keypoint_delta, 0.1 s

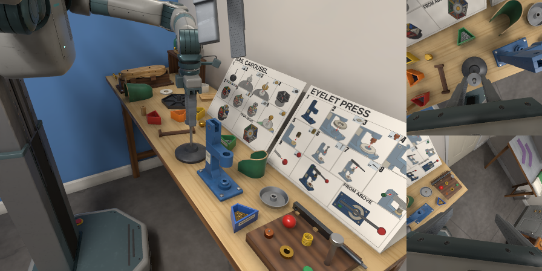R 33 83 395, 10 91 -41, -38 -34 -86, 128. L -39 428 817, 0 100 0, 24 0 -97, 41. Base. Camera 574, 0 52 86, 100 -1 0

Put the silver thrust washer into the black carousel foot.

R500500500500500500500500500 L499503500499500506502500495 B500500500
